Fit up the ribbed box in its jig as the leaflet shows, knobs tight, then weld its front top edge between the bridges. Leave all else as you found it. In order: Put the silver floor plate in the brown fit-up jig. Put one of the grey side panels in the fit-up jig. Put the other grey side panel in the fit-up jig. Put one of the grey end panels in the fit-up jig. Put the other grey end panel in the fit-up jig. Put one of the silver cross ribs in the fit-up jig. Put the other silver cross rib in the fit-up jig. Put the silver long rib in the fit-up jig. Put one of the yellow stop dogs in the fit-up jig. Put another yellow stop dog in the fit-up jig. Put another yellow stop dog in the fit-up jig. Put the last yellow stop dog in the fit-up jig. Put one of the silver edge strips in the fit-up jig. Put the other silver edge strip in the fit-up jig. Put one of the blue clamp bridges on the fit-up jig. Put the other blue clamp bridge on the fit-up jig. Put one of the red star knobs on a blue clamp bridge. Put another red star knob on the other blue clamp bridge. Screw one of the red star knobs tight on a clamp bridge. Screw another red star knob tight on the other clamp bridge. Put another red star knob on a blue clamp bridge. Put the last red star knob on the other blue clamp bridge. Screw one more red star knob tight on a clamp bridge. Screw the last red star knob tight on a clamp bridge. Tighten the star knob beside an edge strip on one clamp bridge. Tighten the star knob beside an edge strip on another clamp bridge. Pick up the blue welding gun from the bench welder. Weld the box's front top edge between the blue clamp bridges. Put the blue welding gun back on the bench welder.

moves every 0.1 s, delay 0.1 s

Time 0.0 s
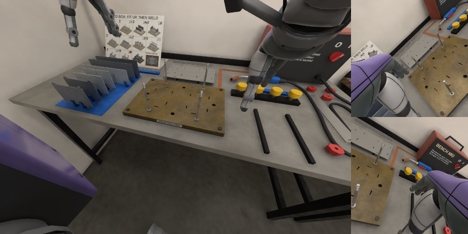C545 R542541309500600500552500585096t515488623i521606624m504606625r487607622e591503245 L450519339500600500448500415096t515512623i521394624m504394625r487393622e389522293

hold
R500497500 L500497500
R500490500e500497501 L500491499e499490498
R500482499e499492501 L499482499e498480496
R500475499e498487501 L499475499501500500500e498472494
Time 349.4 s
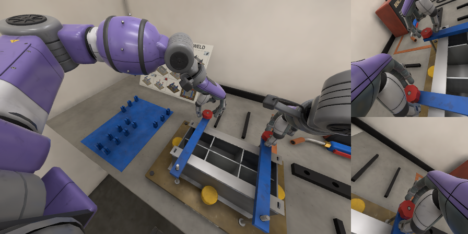C545 R569574301500600499554501584041t515519625i524575625m506575625r490541562e603503228 L527574326499600501402500480041t515481624i524425625m506425625r490460563e429520323

R501500499501454501500r500499503 L501499500501454499500
R501500499500455501500 L501499501500455499500
R501500500500456501500 L501499501500456500500
R501500501500458501500 L501500500501458500500
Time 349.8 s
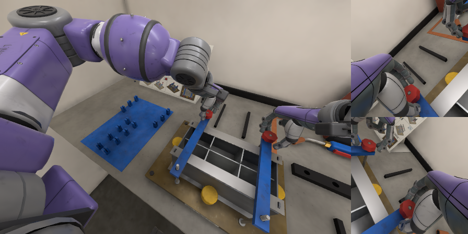C545 R569574301500600499493502600041t515519625i524575625m506575625r490540566e609508216 L528574326500600501433500426041t515482624i523425625m506425625r490460566e436518324

R501500501501459501500e507525498 L500501500501458501500
R501500501501458501500e507536505 L500501500500457501500
R501500500500457501500e504539514 L501500500500457501500e544494500
R501500500500453501500 L501500499500453501500e547485495
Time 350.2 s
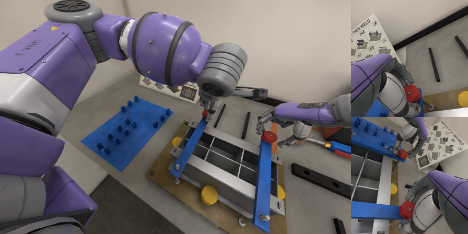C545 R569574301500600499439501579041t515519625i524575625m506575625r490540566e612517215 L528574326500600501486501401041t515482624i523425625m506425625r490460566e451516326

R500500501500446500500 L500500500500447501500e551470487
R500500501500443500500 L499500500500443501500e552462479
R499500501500441500500 L499499500501441501500e548466476
R499500501500456501500 L500499500501455500500e533480482
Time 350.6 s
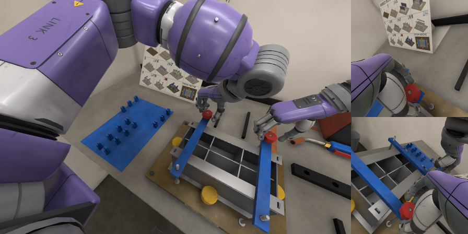C545 R569574301500600499401500514041t515519625i524575625m506575625r490540566e609526228 L528574326499600501559501419041t515482624i523425625m506425625r490460566e471506321

R499500501500479500500 L501499500500479500500
R500500500500494499500
hold
L500500499500500500500
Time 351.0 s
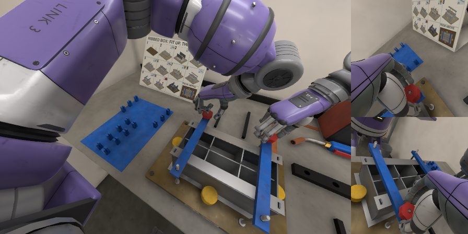C545 R569574301499600500401499485041t515519625i524575625m506575625r490540566e604527237 L528574326499600501579501439041t515482624i523425625m506425625r490460566e479501317

hold
Rt500504500i500496500m500496500 Lt500497500i500503500m500504500
Rt500506500i500495500m500495500 Lt500495500i500505500m500505500
R500500500500501500500i500495500m500495500 L500500500500501500500i500505500m500505500
R500500500500502500500t500505500i500495500m500495500 L500500500500502500500t499496500i500505500m500505500
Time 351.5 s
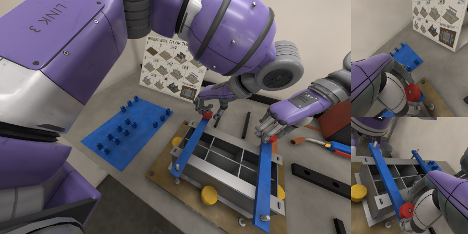C545 R569574301500600499401500486033t515523625i524571625m506571625r490540566e604527237 L528574326499600501579501439035t516478624i523428626m506428626r490460566e479501317

R500500500500507500500t500500499i500495500m500498500 L500500500500507500500t499496500i501500500m500500499
R500500500500526499500i500495500m500500499 L500500500499526500500t500496500i500499500m500499500e486492501
R500501500500546499500t501506499i500498499m500497499 L500501499499546500500t500499500i500502500m500502500
R500500500501557500500t502513498i499496499m500494499r500500498 L499500499500557500500t500494499i499506499m500506499r500500499
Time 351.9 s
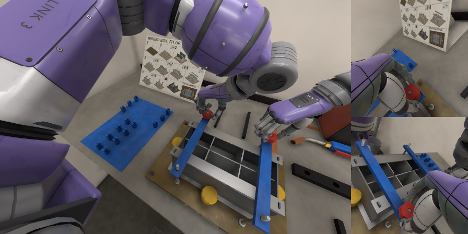C545 R569574301501600499400501510031t515522624i524568626m506570625r490540566e606527234 L528574326499600500562501422032t515475625i524428626m506428625r490460566e477499317

R500500501501558500500t502518496i499493497m500491497r500500497e514489457 L499500499500558500500t501488497i499510498m500510497r500500497
R500500501501551501500t501517496i498491498m500490497e507479467 L499500500500550499500t501484495i499510497m500510496e452510510
R500500501501546501500r500500497 L499500500499545499500r500500497
R500499501501544500500r500500497 L499500500499543499500t500484496i499510498m500510497r500500497
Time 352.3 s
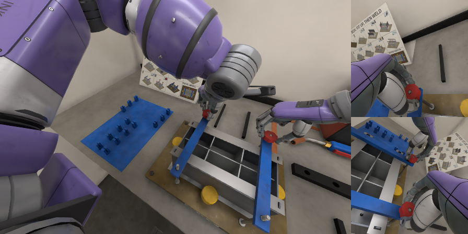C545 R569574302500600499435501576027t516526624i524567625m506569625r490540563e612522217 L527574326500600501491501400028t516474624i524431625m506430625r490460563e459499320

R500500501500543500500 L500500500500543500500
R501500500500542500500r500500497e499494501 L500500500500542500500r500500497e460509498
R501500501501542500500 L500500500499542500500r500499497
R502500501501544500500r500501497 L499500500499543500500
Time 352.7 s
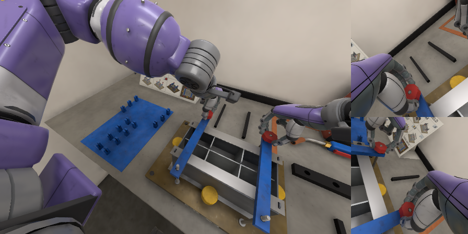C545 R569574302500600499490501599027t515526624i524567626m506569626r490540559e612516214 L527574326500600501435500424028t515474624i524431626m506430626r490460560e442504322

R502500501501544500500 L499501500499543500500
R502500501500544500500e489490530 L499501500499542500500r500499498e483509498
R502500500500541499500i499492498r500501499 L500501500499540500500
R502500500500540499500 L500501501499539500500e496527506
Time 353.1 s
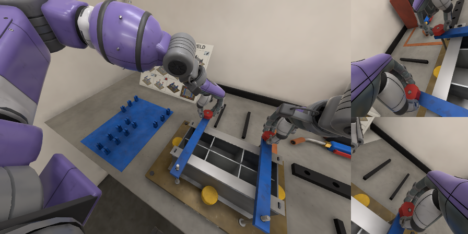C545 R569574302500600500548500587027t516526624i524567626m507569626r490541557e609514223 L527574326500600501403500474028t515474624i524431626m506430626r490458557e431508320

R501500500500542500500 L500501501499542500500r500499499e502541510
R501501500500545500500t498517496r499501499 L500501500499545500500
R501501499499549500500e474494539 L500501500499548500500e523532511
R501501499499553500500e465479538 L501501500500553500500
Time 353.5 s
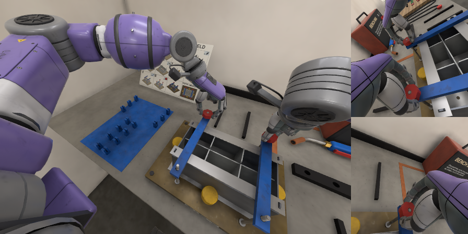C545 R569574302500600501590500544027t515526624i524567626m507569625r490542556e601512238 L527574327500600500406500534028t515474624i524432626m506431626r490457556e432520324

R501501499499557499500e459471535 L501501500500557500500
R501501498499558499500e460476530 L501501500500559500500
R500500498500545500500e470484520 L501501500500546500500
R500500498500525500500 L501501499500525501500
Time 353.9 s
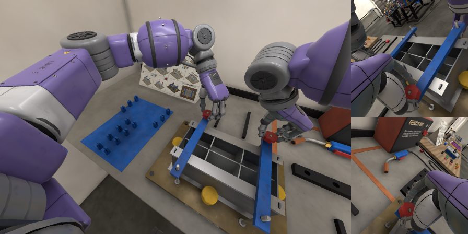C545 R569574302501600500594500467027t515526625i524566625m507569626r489543556e587503252 L527574327501600499458501591028t515474624i524432626m506431626r490457556e449528327

L500501499501507501500
hold
hold
R500500499500500500500
hold
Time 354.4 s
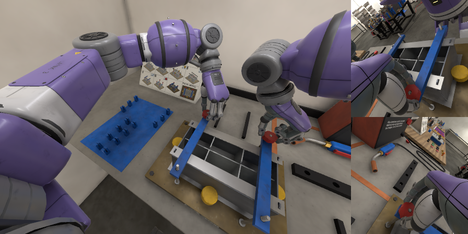C545 R569574302501600500589499455027t514525625i524566625m507569626r489543556e583501254 L527574327500600499469501595028t516475624i524432626m506431625r490457556e455528327

Rt501518495i499494498
hold
Rt501511497i499496499m499494498 Lt500490498i499505499m500505499
R499500498t500502500i500499500m500499500 L500500499t500498500i500501500m500501500
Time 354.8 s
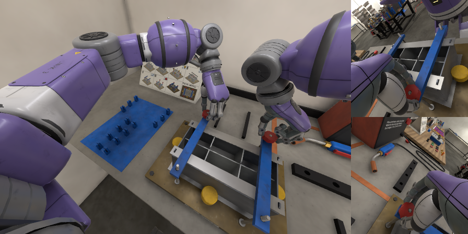C545 R569574303501600501589499454027t514525625i524566625m507569626r489543556e582501255 L527574327500600499469501595028t516475624i524432626m506431625r490457556e455528327

R499500498499498501500t500499500i500501500m500501500 Lt500501500i500499500m500499500
Rt499499500i500501500m500502500 Lt500501500i500498500m500498500
Rt499498500i500502500m500502500 Lt500501500i500498500m500498500
Rt499498500i500503500m500503500 Lt500502500i500497500m500497500
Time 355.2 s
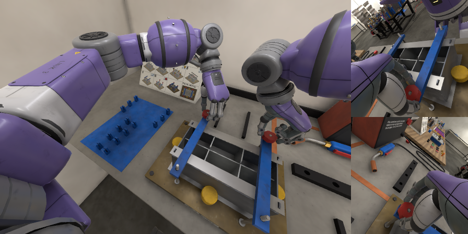C545 R569574302501600500589499455031t515523625i524568626m506571626r489543556e583501254 L527574327500600500469500595032t516477625i524431626m506430626r490457556e455528327

Rt499493500i499509500m500507500r500499503 Lt500507500i500493500m500493500r500501503
Ri499509500r501498506 Lt500508500i500493500r500502506
Rt500495500i499506500r501498508 Lt500505500r500502508
Ri500502500
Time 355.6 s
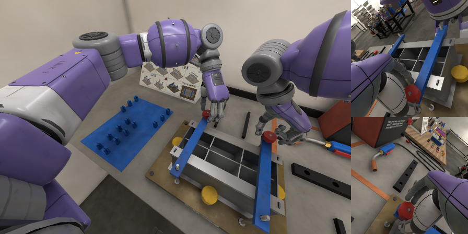C545 R569574302500600500590500456045t514517625i524577626m506577626r490541560e583501254 L527574327500600500469500595045t515484625i524424626m506423626r490459560e455528327

Rr500499504 Lr500501504
Rt501500500
Rr500500502 Lt500499500r500500502
hold
R500497500 L500497500
R500490500 L500490500
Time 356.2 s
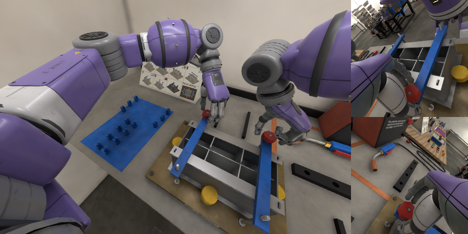C545 R569574302500600500590500456047t515516625i524578626m506578626r490540566e583501254 L527574327500600500469500595046t516484625i524423626m506423626r490460566e455528327

R500480500500498500500 L500484500500498500500
R500468500500492500500 L501479500500492500500
R502463499500486500500 L500477500500486500500
R507467498500482500500 L500478499500482500500
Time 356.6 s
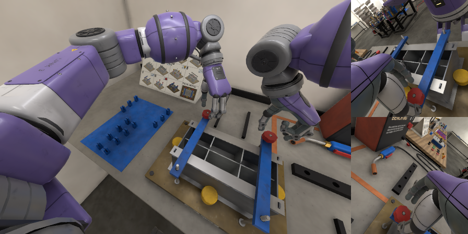C545 R569566302500600500592500460047t515516625i524578626m506578626r490540566e583497252 L527568327500600500465500594046t516484625i524423626m506423626r490460566e454526327

R516479497500480500500e513487477 L500480499500480500500
R526498495500480500500e520496475 L501483499500480500500
R535513494500480500500e527506472 L502484498500480500500
R539521493500481501500e529513471 L503487495500481500500e484489497
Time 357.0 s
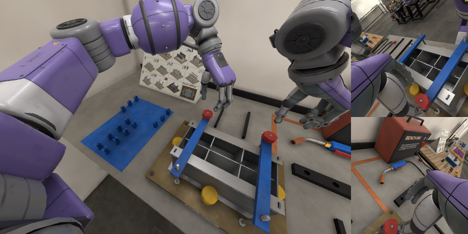C545 R575558301500600500599500486047t515516625i524578626m506578626r490540566e588492243 L527560326500600500441500581046t516484625i524423626m506423626r490460566e448522327

R540523492500481500500 L503490493501481500500e484488496
R540523492500480500500e532525466 L504493491501480499500
R540523492500480500500e531529464 L505496489500480499500
R541524492500480500500e526527463 L507499487500481500500
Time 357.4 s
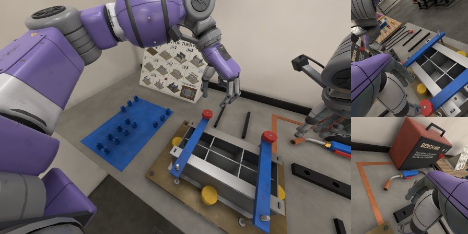C545 R591566298500600499599500514047t515516625i524578626m506578626r490540566e601499230 L529556324500600501421499561046t516484625i524423626m506423626r490460566e441517325

R540523493501481500500e520520462 L508502485500481500500
R541524492501480500500 L509503483500480499500
R540523492501480500500e515526463 L508503482500480499500
R541524492500480500500e513530465 L508504482500480500500
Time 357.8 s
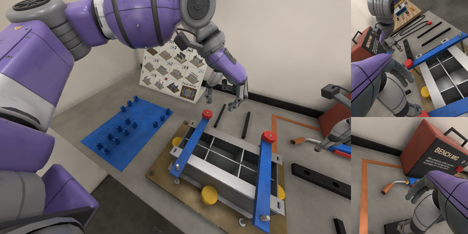C545 R608576295500600499591501541047t515516625i524578626m506578626r490540566e610509215 L532556318500600501407500537046t516484625i524423626m506423626r490460566e437514324

R542524492500480500500e509525468 L509504483500480500500
R541523493501481500500e505517474 L509504483500480500500
R541523493501481500500e503513478 L508504483500480500500
R540524493501480501500 L508504483500481500500
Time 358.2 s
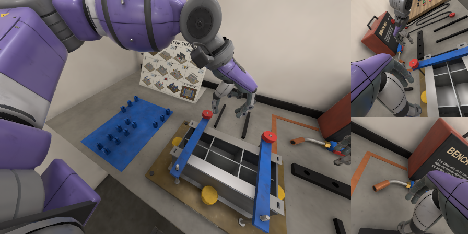C545 R625586292500600499575501566047t515516625i524578626m506578626r490540566e613519202 L535558311500600501400499509046t516484625i524423626m506423626r490460566e438509323

R538522493501481501500 L509503483500481499500
R532519494500485500500 L509504483500480499500
R524512496500489500500 L509504483500480500500
R512505499 L508504483499480500500
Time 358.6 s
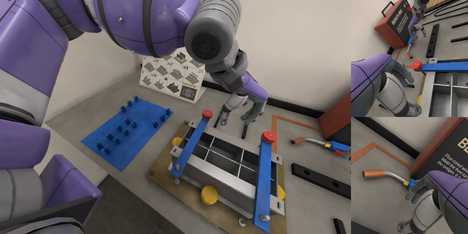C545 R640595289499600499556502583047t515516625i524578626m506578626r490540566e614524198 L539559303500600502402500481046t516484625i524423626m506423626r490460566e444503322

L509504483500480500500
R500500501501500499500 L509504483500480500500
R500500500 L509504483500480500500
L508504483500480499500e534486490
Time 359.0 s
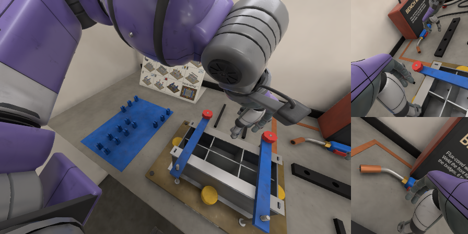C545 R643597288500600499551501586047t515516625i524578626m506578626r490540566e614525198 L543561296499600501411500454046t516484625i524423626m506423626r490460566e455498320

L509504482500480499500e536485487
L509504483500481500500
L509504483500480500500
L508504483500480500500e538503490
